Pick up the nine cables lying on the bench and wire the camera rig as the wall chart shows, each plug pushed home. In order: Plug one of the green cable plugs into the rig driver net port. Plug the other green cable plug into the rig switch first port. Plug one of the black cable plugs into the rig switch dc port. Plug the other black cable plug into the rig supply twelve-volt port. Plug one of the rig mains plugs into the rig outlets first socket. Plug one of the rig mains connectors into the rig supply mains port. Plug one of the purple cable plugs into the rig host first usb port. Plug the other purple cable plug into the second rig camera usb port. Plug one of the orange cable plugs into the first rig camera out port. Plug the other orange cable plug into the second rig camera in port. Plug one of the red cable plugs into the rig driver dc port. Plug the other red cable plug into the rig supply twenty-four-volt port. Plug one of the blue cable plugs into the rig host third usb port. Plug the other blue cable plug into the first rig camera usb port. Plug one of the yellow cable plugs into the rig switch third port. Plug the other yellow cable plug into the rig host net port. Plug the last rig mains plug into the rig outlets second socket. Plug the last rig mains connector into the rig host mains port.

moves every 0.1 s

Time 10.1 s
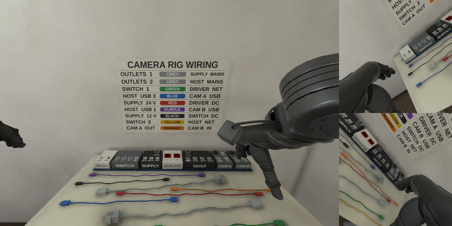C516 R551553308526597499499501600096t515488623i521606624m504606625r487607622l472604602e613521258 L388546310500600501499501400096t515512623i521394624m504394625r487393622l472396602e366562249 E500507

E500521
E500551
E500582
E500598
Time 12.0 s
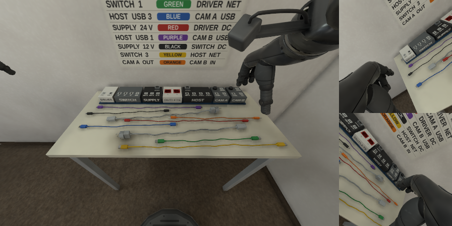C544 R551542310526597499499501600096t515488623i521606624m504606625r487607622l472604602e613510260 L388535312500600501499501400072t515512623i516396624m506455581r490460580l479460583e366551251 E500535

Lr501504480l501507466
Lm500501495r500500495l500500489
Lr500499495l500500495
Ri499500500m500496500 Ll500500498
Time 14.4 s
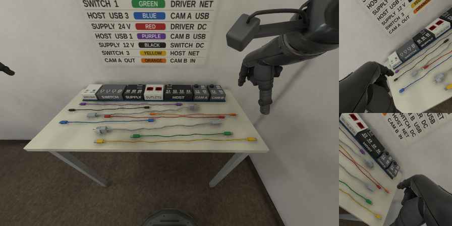C544 R551542310526596499498501600071t515488623i515604624m506544574r490540566l479539559e614510260 L388536312501600501499501400071t515512623i515396624m506457574r490460566l478461560e367551250 E500535

hold
hold
hold
hold
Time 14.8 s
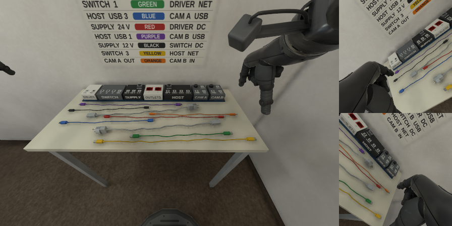C544 R551542310526597499499501600071t515488623i515604624m506544574r490540566l479539559e613510260 L388535312500600501499501400071t515512623i515396624m506457574r490460566l478461560e366551251 E500535

R502503502500500499500t500501500i500499500 L509503501500500502500t500499500i500501500e500499500
R506507504500500497500t500506501i500493501 L521508503500500504500t500494501i500507501e500498500
R509513508500499495500t500512502i500489501 L537515506500500508500t500488502i500511501e501494502
R511517512500499493500t500515501i500491500 L548521508500500510500t500485501i500509500e503490506
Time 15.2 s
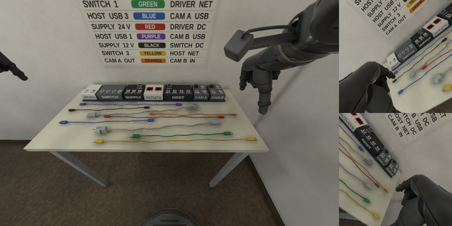C544 R553545313530595499498501600057t515496625i515593627m506544574r490540566l479539559e613511261 L397539314493600501499501400057t515504625i515407627m506457574r490460566l478461560e366550251 E500535

R512521514501499492500t500513500 L557524510500500512500t500487500e507485515
R512523514501499492500t500510500i500494499 L558524512500499511500t500490500i500506499e511483523
R512523514501499492500t500511500i500491500 L560524512500499511500t500489500i500509500e516478530
R512523515500499491500t500512500i500490500 L559523512500500511500t500488500i500510500e522474535
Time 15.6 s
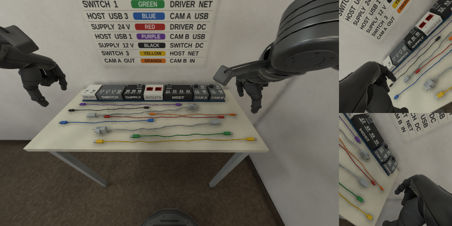C544 R558554319541591500497501600038t515511625i515584626m506544574r490540566l479539559e613514264 L419549319478597500500500400038t515489625i515416626m506457574r490460566l478461560e370543259 E500535

R511523515500499491500t500510500i500489500 L558523511500500512500t500490500i500510500e528471536
R510524514501499491500t500509500i500489500 L556524511500500512500t500491500i500511500e533467536
R508527513501499491500t500508500i500493500 L552530509500499513500t500492500i500507500e538466535
R507532512501499490500t500503500i500494500 L547536507500499514500t500497500i500506500e540467532
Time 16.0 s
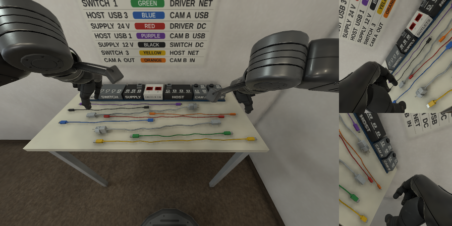C544 R562564324552586501496502600021t515522625i516572626m506543574r490540566l479539559e612517268 L439560323461592499501500400021t515478625i516427626m506457574r490460566l478461560e382531273 E500535

R506537510501499489500t500503500 L540543506500500515500t500497500i500504500e545469530
R506543508501499488500t500502499i500495499 L535549505500500516500t500498499i500506499e551472530
R506545508501499488500t500509498i500490497m500500498r500500498l500501499 L531552506500500517500t500491498i500511497m500500498r500500498l501499498e560476531
R505546508501499488500t500501500i500498500m501500500r500499500l500501500 L529553507500499518500t500499499i500502499m500499500r499500500l501500500e569481532
